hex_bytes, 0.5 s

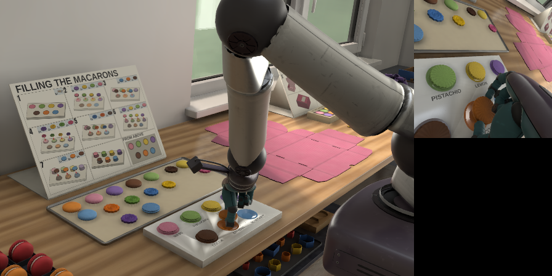R 89 568 1013, 0 100 0, 0 0 100, 24, tips 16 20 106, 16 74 107, 6 44 68, -10 41 61, -22 40 55. Camera 599, 2 34 94, 100 -7 0

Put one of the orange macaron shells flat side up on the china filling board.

7FF7F482F800800800C5E800800800800800800800800800800800800800800800
